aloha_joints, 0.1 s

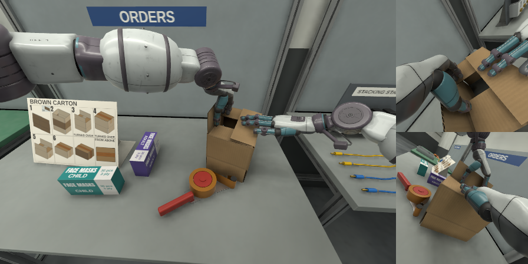R joints 96 75 -71 110 117 -37 -43, 695 -276 156, 19 30 -93, 49 80 36, 35, tips 72 128 91, 37 177 120, 6 191 124. L joints 134 24 -104 97 73 -53 50, 794 -102 220, 1 -1 -100, -86 52 -1, 78, tips 22 -9 153, 30 -107 154, 7 -107 154. Torso joints 385. Base. Head 0 38. Camera 237 0 568, 79 0 -61, 0 -100 0
[2.345, 0.424, -1.807, 1.687, 1.274, -0.929, 0.881, 0.65, 0.022, -0.009, 0.153, 0.030, -0.107, 0.154, 0.007, -0.107, 0.154, 1.668, 1.303, -1.237, 1.915, 2.044, -0.647, -0.747, 0.30, 0.072, 0.128, 0.091, 0.037, 0.177, 0.120, 0.006, 0.191, 0.124, 0.385, 0.000, 0.000, 0.000, -0.002, 0.663]

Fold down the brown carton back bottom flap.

[2.343, 0.424, -1.807, 1.683, 1.278, -0.929, 0.879, 0.65, 0.022, -0.010, 0.153, 0.030, -0.107, 0.154, 0.006, -0.106, 0.154, 1.667, 1.309, -1.235, 1.912, 2.046, -0.661, -0.750, 0.28, 0.072, 0.128, 0.091, 0.037, 0.174, 0.123, 0.006, 0.190, 0.126, 0.385, 0.000, 0.000, 0.000, 0.000, 0.663]
